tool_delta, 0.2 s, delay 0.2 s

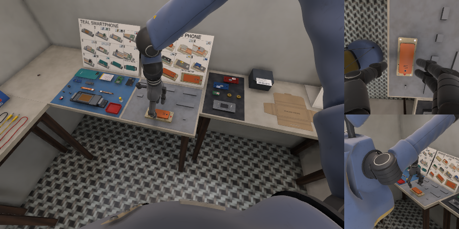R -76 637 496, -1 100 1, 24 0 97, 71, tips 0 -48 176, 15 45 176, -15 45 177. Base. Head -4 54. Camera 1535, 0 81 58, 100 0 0

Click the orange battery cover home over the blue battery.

R501488481500499499499t500501499i500499500m500500500 B500500500
